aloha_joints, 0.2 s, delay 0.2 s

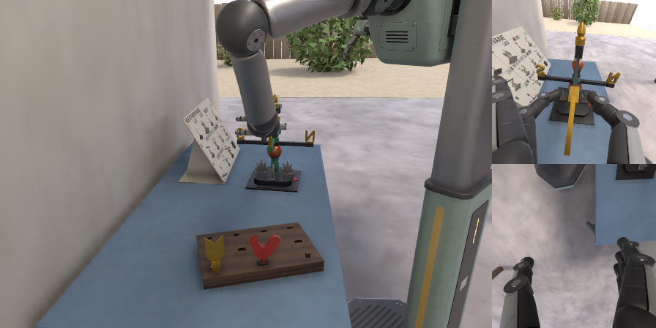R joints 134 61 -130 114 -82 17 97, 459 -371 453, 0 0 -100, 76 65 0, 126, tips 0 -75 145, 23 74 147, 0 74 147, -23 74 147. L joints 37 79 -101 117 27 12 139, 431 209 272, 62 -72 -31, -76 -65 -1, 40, tips 0 30 145, 23 -100 131, 0 -28 147, -23 -101 131. Torso joints 901. Base. Camera -438 1051 609, 71 -60 -36, -65 -76 -2
[0.648, 1.372, -1.755, 2.042, 0.471, 0.211, 2.428, 0.32, 0.000, 0.030, 0.145, 0.023, -0.100, 0.131, 0.000, -0.028, 0.147, -0.023, -0.101, 0.131, 2.332, 1.072, -2.269, 1.996, -1.427, 0.302, 1.692, 1.00, 0.000, -0.075, 0.145, 0.023, 0.074, 0.147, 0.000, 0.074, 0.147, -0.023, 0.074, 0.147, 0.901, 0.000, 0.000, 0.000]

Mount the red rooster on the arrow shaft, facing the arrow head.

[0.661, 1.437, -1.748, 2.092, 0.432, 0.212, 2.426, 0.32, 0.000, 0.030, 0.145, 0.023, -0.104, 0.128, 0.000, -0.028, 0.147, -0.023, -0.104, 0.129, 2.332, 1.073, -2.269, 1.997, -1.427, 0.301, 1.692, 1.00, 0.000, -0.075, 0.145, 0.023, 0.074, 0.147, 0.000, 0.074, 0.147, -0.023, 0.074, 0.147, 0.902, 0.000, 0.000, 0.000]
